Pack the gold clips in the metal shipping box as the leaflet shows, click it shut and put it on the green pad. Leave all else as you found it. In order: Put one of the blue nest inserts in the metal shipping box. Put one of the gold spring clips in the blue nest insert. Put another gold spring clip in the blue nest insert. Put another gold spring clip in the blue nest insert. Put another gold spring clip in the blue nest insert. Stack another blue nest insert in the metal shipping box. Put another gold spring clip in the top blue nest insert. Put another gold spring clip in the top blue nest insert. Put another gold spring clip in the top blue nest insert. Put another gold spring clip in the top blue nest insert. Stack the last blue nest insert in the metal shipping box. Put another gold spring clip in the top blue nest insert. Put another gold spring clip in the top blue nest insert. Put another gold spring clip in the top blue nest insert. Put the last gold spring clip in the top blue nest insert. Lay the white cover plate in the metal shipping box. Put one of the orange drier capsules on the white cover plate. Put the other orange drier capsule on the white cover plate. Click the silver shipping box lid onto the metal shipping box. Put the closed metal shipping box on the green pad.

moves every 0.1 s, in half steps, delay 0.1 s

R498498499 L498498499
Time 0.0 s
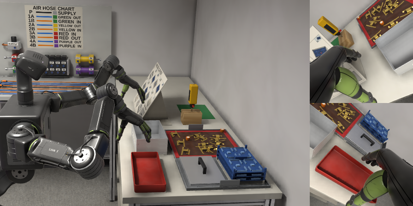C519 R484651576500600500599500515096t515488623i521606624m504606625r487607622l472604602e450644508 L476648679500600500401500485096t515512623i521394624m504394625r487393622l472396602e418654716

R498496499 L498494499
R498488499e500490500 L498486499e500490500
R498476499e500478500 L498476499e500478500
R497466501e500468500 L498468499e497468501
R497458501e500460500 L498460499e497460501
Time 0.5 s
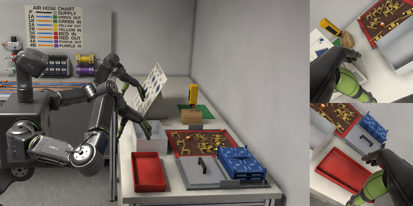C519 R484647576500600500599500515096t515488623i521606624m504606625r487607622l472604602e450639508 L476643679500600500401500485096t515512623i521394624m504394625r487393622l472396602e418649716

R498450499e500454500 L498450499e501454498
R498444499e501450503 L498442499e504450497
R496446498e501452503 L498446499e504452497
R496454498e502458501 L496454498e501458498
R498456499e500460500 L496456498e500460500
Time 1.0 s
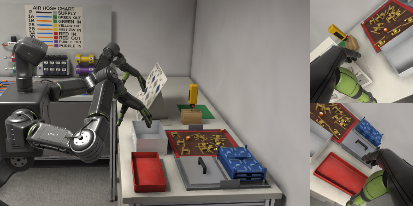C519 R484632576500600500599500515096t515488623i521606624m504606625r487607622l472604602e450626508 L476628679500600500401500485096t515512623i521394624m504394625r487393622l472396602e419636715

R498460499e500462500 L497460501e500462500
R497458501e500462500 L497458501e500462500
R497466501e500466500 L498464499e500466500
R498464499e500466500 L498464499e500466500
R499464497e500466500 L498464499e500468500
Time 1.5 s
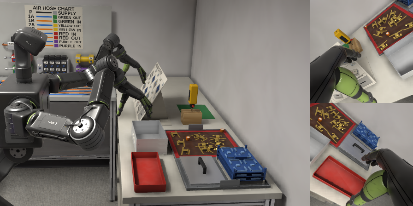C519 R484623576500600500599500515096t515488623i521606624m504606625r487607622l472604602e450616508 L476619679500600500401500485096t515512623i521394624m504394625r487393622l472396602e419626715

R498462499e500464500 L496462498e500464500
R498462499e500464500 L496462498e500464500
R496462498e500466500 L497462501e500466500
R496464500e500468500 L497464501e501468498
R497464501e502468501 L498464499e500468500
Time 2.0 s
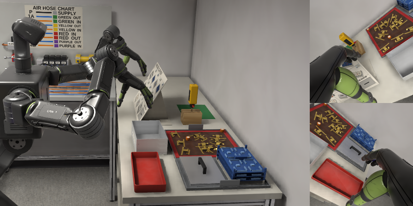C519 R484612576500600500599500515096t515488623i521606624m504606625r487607622l472604602e450606508 L476608679500600500401500485096t515512623i521394624m504394625r487393622l472396602e419616715

R498460499e502462501 L498458499e500460500
R498456499e500458500 L496454498e500456500
R498458499e500458500 L496458498e500460500
R496460498e500460500 L496460498e500462500
R496464498e499462497 L498464499e497464501
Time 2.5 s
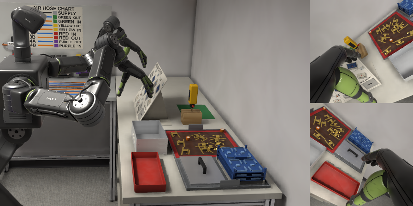C519 R484602576500600500599500515096t515488623i521606624m504606625r487607622l472604602e450595508 L476598679500600500401500485096t515512623i521394624m504394625r487393622l472396602e419605715

R497472501e499470497 L498472499e496472503
R497484501 L498484499e500486500
Le500496500
R496496498
hold
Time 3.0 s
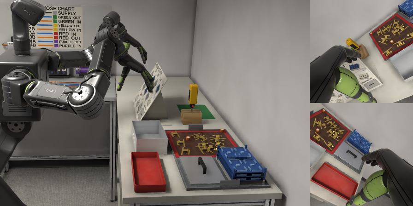C519 R484599576500600500599500515096t515488623i521606624m504606625r487607622l472604602e450590508 L476595679500600500401500485096t515512623i521394624m504394625r487393622l472396602e418601716

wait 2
R498496499
Li499500500m500510500r500504501
Li497500500m500534493r500524499l501512505
Li495500500m501555471r501558481l504543504
Li495500500m502550457r502560455l507563481
Lm502528461r503540449l506551456
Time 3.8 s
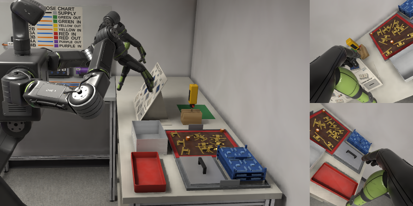C519 R484598576500600500599500515096t515488623i521606624m504606625r487607622l472604602e450590508 L476595679500600500401500485075t515512623i517395624m505448600r488448604l476438606e418601716

Lm501509479l503524456
Lm501502492r501501487l500502474
Lm500500494r500500497l500500494
Lr500499496l501499497
Lm500500497 B501498498
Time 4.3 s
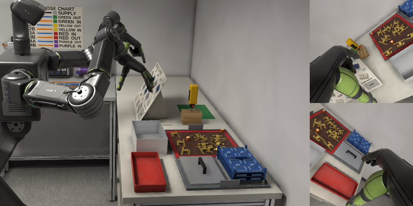C519 R484598576500600500599500515096t515488623i521606624m504606625r487607622l472604602e450590508 L476595679500600500401500485072t515512623i515395624m506456576r490460569l478462562e418601716

Lr500500498l501500498 B507490492
Ll500500499 B514478482
L506498489 B521466472
B527457465
B530453462
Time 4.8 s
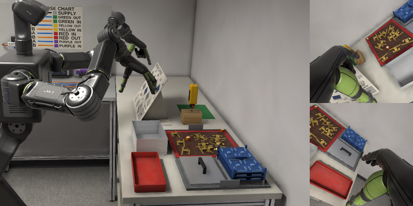C519 R490598559500600499600500508096t515488623i521606624m504606625r487607622l472604602e452591488 L489595663500600499400500492072t515512623i515395624m506456574r490460566l479461560e438601698

B529453462
B525459466
B519468474
B512480483
B506491492
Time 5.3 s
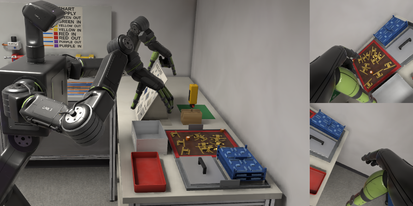C519 R501599521500600500600500496096t515488623i521606624m504606625r487607622l472604602e454590461 L513595624500600500400500504072t515512623i515395624m506456574r490460566l479461560e462601672

B507493493
B515484485
B526473474
B534464466
B537459462
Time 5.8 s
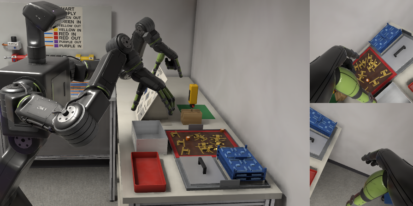C519 R504597508500600499599500490096t515488623i521606624m504606625r487607622l472604602e455591444 L522595610500600499401500510072t515512623i515395624m506456574r490460566l479461560e481601653

B537458462
B534463465
B527471472
B518481481
B508492492
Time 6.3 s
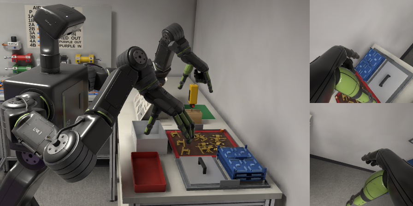C519 R513599468500600500597500477096t515488623i521606624m504606625r487607622l472604602e456590418 L544595567500600500403500523072t515512623i515395624m506456574r490460566l479461560e504601624

hold
hold
hold
hold
hold
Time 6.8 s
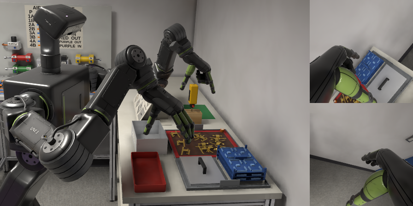C519 R512598469500600500597500476096t515488623i521606624m504606625r487607622l472604602e456590418 L544595568500600500403500524072t515512623i515395624m506456574r490460566l479461560e505601623

hold
hold
hold
hold
R497498501 L497498501
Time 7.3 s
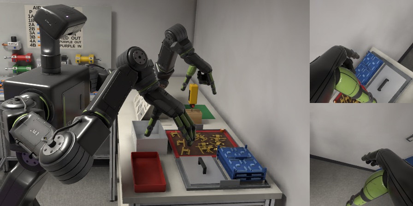C519 R513598468500600500597500476096t515488623i521606624m504606625r487607622l472604602e456590418 L545595567500600500403500524072t515512623i515395624m506456574r490460566l479461560e505601622

hold
hold
hold
hold
hold
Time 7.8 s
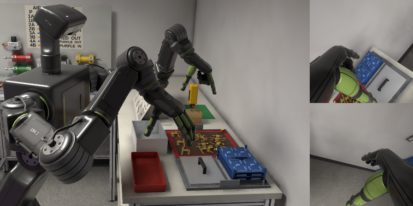C519 R513598468500600500597500476096t515488623i521606624m504606625r487607622l472604602e456591418 L545595567500600500403500524072t515512623i515395624m506456574r490460566l479461560e505601622

hold
L520524509500496500500t500498501i500501501e491502518
L546554515500490500500t500495501i500504501e480502537
L566578521500486500500i500510503r500499499e478508538
L577592525500484500500t500495501i500503501r500499500e482522525
L583596528500482500500t500493502i500503501r500500499e491532509
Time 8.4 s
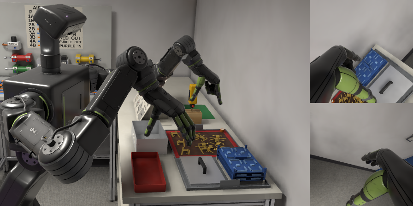C519 R513598468500600500597500476096t515488623i521606624m504606625r487607622l472604602e456590418 L561613571499600500401499513062t515507624i515403626m506456574r490460566l479461559e501603629

L584598529500482500500t500483504i500513502m500500497r500500497l500500498
L585598527501482498500t500498500i500501499m500500501r499500500l500500501
L584598524499482497500t500497499i500502499m500500501r500500501l500500501
L584600524499482497500t500502499i500497499m500500501r500500501l500500501
L583600528502482496500t500504498i500499499r500500501
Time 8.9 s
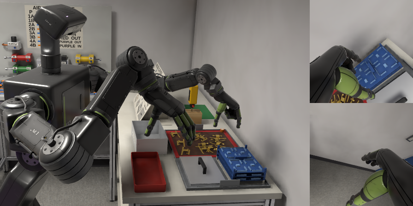C519 R513598468500600500597500476096t515488623i521606624m504606625r487607622l472604602e456590418 L582638578498600499400498498052t515499625i515407626m506456574r490460566l479461560e502613624

L575598526502484496500t500500499i500501499
L562590519500488496500
L539576512500492496500t500496500i500503500m500500501
L517556507499494497500t500495500i500505500
L504530502t500483500i500518500m500500498r500500498l501500498
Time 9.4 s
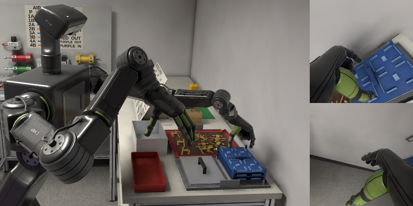C519 R513598468500600500597500476096t515488623i521606624m504606625r487607622l472604602e456590418 L597661583499600500401499488049t515497625i515411626m506456574r490460566l478461560e504619615

L500506500501500498500t500495500i500505500m500500499r500500499l501500500
Lt500502500i500496500m499500500r501500500
Lm500500501r500500501l500500501
L496498498m500500501
hold
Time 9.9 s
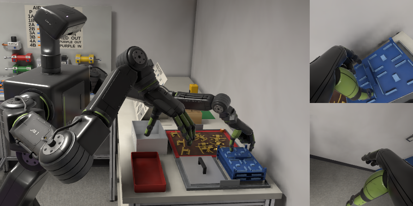C519 R513598468500600500597500476096t515488623i521606624m504606625r487607622l472604602e456590418 L597662583500600500401500488046t515495625i515412626m506456574r490460566l479461560e504620615

L498508499t500498500i500502500e502496496
L498524499t500491500i500508500m500500498r500500498l500500498
L499534497500498500500t500497500i500503500m500500499r500499500l501500500
L497536496t500491500i500509500m500500498r500499498l500500498
L496526498t500504500i500496500m500500501r500500501l500500501
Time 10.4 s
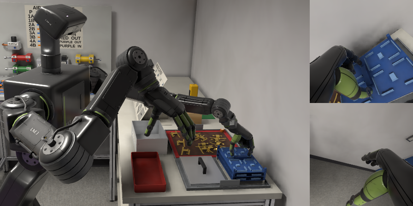C519 R513598468500600500597500476096t515488623i521606624m504606625r487607622l472604602e456590418 L597670582500600500401500487035t515488625i515419626m506456573r490459565l479461558e504622614

hold
hold
Li500495499m500500501
Lt500490500i500510500
Li500511500
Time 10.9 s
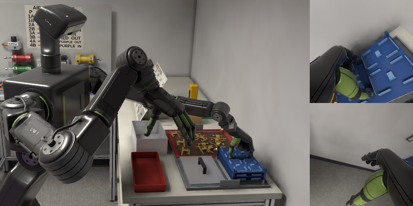C519 R513598468500600500597500476096t515488623i521606624m504606625r487607622l472604602e456590418 L597670582500600500401500487042t515493625i515414625m506456574r490460566l478461559e504622614

Li500512500
L497500501t500502500i500501500
Lt500498499i501505499m500500499r500500499l501500499
Lt500490498i501512498m500500497r500500497l501500497
Lt501485497i502517497
L496490500i501515498m500500497r500500497
L496474500t501482497i502518497m500500497r500500497l501499497
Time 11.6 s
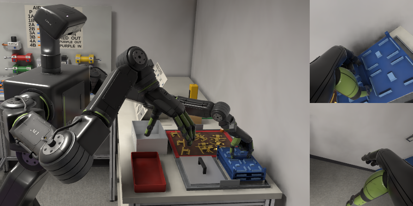C519 R513598468500600500597500476096t515488623i521606624m504606625r487607622l472604602e456590418 L597670582500600500401500487030t515485624i515423625m506456571r490460563l479461557e504622614

L480458512m500500497
L448450529498500499500m500500497r500500497
L417458549497500501500m500500497r500500497l500500498
L396474565
L386486571498500504500i501518497m500500497r500499497l500500498e425482607
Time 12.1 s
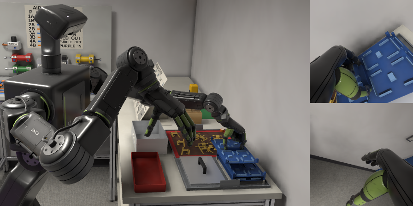C519 R513598468500600500597500476096t515488623i521606624m504606625r487607622l472604602e456590418 L584661590500600499401500487030t515485624i516423625m506456567r490460559l479460553e493621633

L383488572
L381488571500498504500m500500497l500499499
L383488567
L383488567498500504500m500499498r499499499l500499499
L381488571498500504500
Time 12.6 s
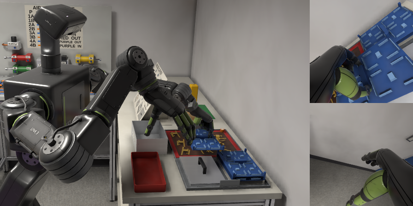C519 R513598468500600500597500476096t515488623i521606624m504606625r487607622l472604602e456591418 L550659611499600499401498486030t515485624i515424625m506456563r490459557l479459552e467607659

L382486573
L384486570498498504500r500498499l500499500e390368523
L384488570e394372500
L384488570498498504500e390382485
L388490567
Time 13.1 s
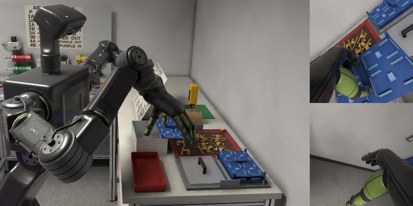C519 R513598468500600500597500476096t515488623i521606624m504606625r487607622l472604602e456591418 L521656629497600498401497485030t515485624i514424625m506455562r490457556l478458551e436572663

L396494565498500504500
L417504554497500505500
L451520537496500507500
L477522522
L492512507500500504500
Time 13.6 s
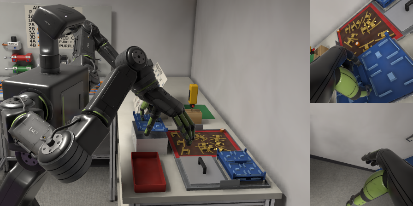C519 R513598468500600500597500476096t515488623i521606624m504606625r487607622l472604602e456591418 L499659643493600495402492484030t515485624i514424625m506455562r490457556l478458551e423559657

hold
hold
hold
hold
L498496499
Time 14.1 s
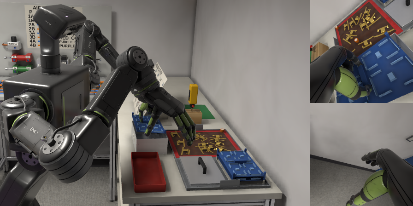C519 R513598468500600500597500476096t515488623i521606624m504606625r487607622l472604602e456591418 L499660644492600496402491484030t515485624i514424625m506455562r490457556l478458551e424559657

L497494496
hold
hold
hold
L499498481
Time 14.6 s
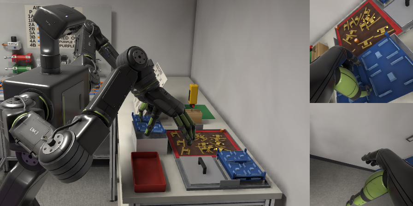C519 R513598468500600500597500476096t515488623i521606624m504606625r487607622l472604602e456591418 L499659643492600496402491484030t515485624i514424625m506455562r490457556l478458551e424559657

L502500467498500499500
L501504476
L497508492
L496510498
L497510501
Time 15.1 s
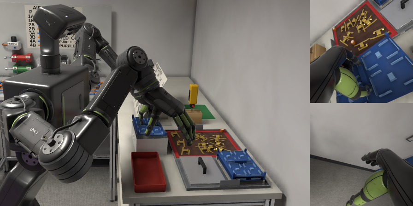C519 R513598468500600500597500476096t515488623i521606624m504606625r487607622l472604602e456591418 L499661639492600495402491484030t515485624i514424625m506455562r490457556l478458551e424563659

L499506506
L499504511
L502504505
L505504503
L504508502
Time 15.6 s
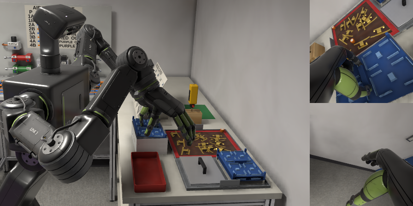C519 R513598468500600500597500476096t515488623i521606624m504606625r487607622l472604602e456591418 L500664640492600495402491485030t515485624i515424625m506455562r490457556l478458551e425565660

L498514499501500498500
L493520496505500491500
L489522494508500484500t499482498
L491512495507500488500
L496502495
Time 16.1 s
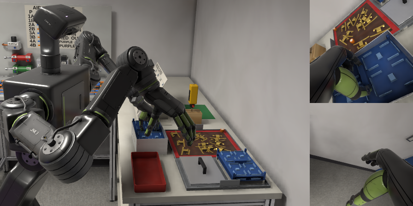C519 R513598468500600500597500476096t515488623i521606624m504606625r487607622l472604602e456591418 L500669640500600499401500484030t515485625i515424625m506455562r490457556l478458551e421574663

hold
hold
L497518496
L496540498
L496550498
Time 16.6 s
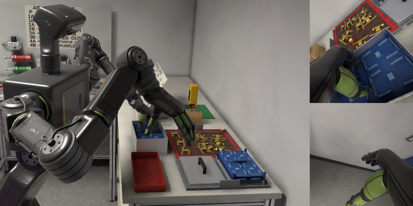C519 R513598468500600500597500476096t515488623i521606624m504606625r487607622l472604602e456591418 L500675640500600499401500484030t514485625i514424625m506455562r490457556l478458551e423577664

L496548498499500502500
L498536499
L497522496t501487498i502514498
L497508496t500495500i501505500
Lt500501500i500499500
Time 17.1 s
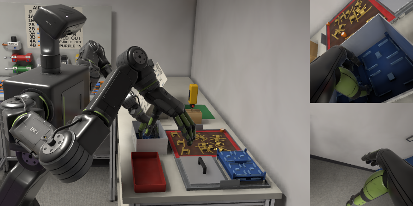C519 R513598468500600500597500476096t515488623i521606624m504606625r487607622l472604602e456591418 L500683640499600499401499484031t515486625i515423626m506455562r490457556l478458551e427584666

Lt500503500i500497500
Lt500505500i500495500
Lt500507500i500492500m500501505r500502504l501502502
Lt500505500i500494500m500501506l500501503
Lt500502500m500499507r500502507l501502506
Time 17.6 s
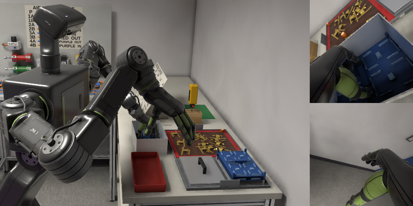C519 R513598468500600500597500476096t515488623i521606624m504606625r487607622l472604602e456591418 L500683640499600499401499484042t515492625i514414626m506456567r490459559l478459553e427584666

L496492498m500500506r500500504l500501504
L496468498m500500505r500500503
L498440499i500501500m500501504r500500502l500500502
L498412499r500500502
L500398500r500500502
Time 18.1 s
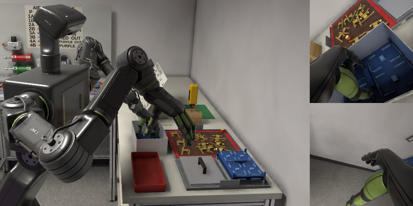C519 R513598468500600500597500476096t515488623i521606624m504606625r487607622l472604602e456591418 L500671640499600499401499484041t515492625i515415626m506456574r490459564l478460558e422575663

L515414501r500500502l501500501
L531442501
L526470502r500501501l500500501
hold
hold
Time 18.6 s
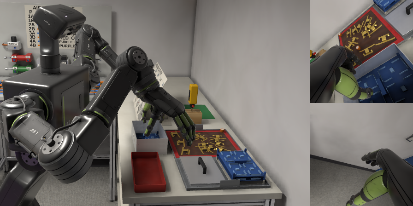C519 R513598468500600500597500476096t515488623i521606624m504606625r487607622l472604602e456591418 L505658640499600499401498484041t515492625i515415626m506457574r490460566l478461559e423564660

hold
hold
hold
Li500499500
Lt500504500i500494500
Lt500512500i500486500
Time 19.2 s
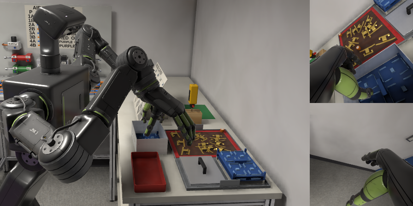C519 R513598468500600500597500476096t515488623i521606624m504606625r487607622l472604602e456591418 L505658640499600499401499484045t515494625i514411626m506457574r490460566l478460559e423564660

Lt501517499i501484499
Lt501516498i501486498
hold
Lt500504499
hold
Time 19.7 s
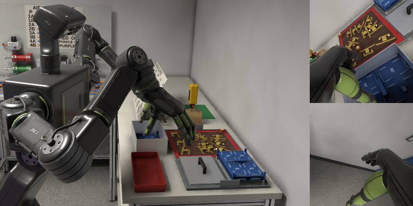C519 R513598468500600500597500476096t515488623i521606624m504606625r487607622l472604602e456591418 L505658640499600499401499484072t515512623i515394624m506457574r490460566l478460559e423564660

hold
L513498514495478504500t500494502i500504501
L529498531491454509500t500484504i500514504m500500498r500500498l501500498
L541500542490436511500t500491501i500509501m500500501r500500501l501500500
L546502549492426511500t500491500i500511500m500500501r500500501
L546502549496422507500t500495498i500507496r500500501
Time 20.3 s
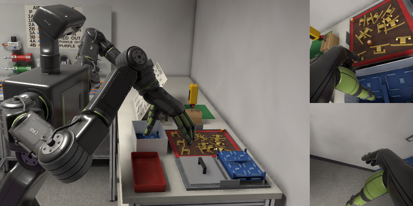C519 R513598468500600500597500476096t515488623i521606624m504606625r487607622l472604602e456591418 L513658649494599489418489443053t516500625i515407626m506457574r490460566l479461559e432571663

L545500548499420502500t500494496i500509490
L545500548503420499500t500492490i500510485
L544500546507420495500t500489483i500508486
L544500546512420490500t500491485i501510491
L544502546515424488500t501489490i501508496
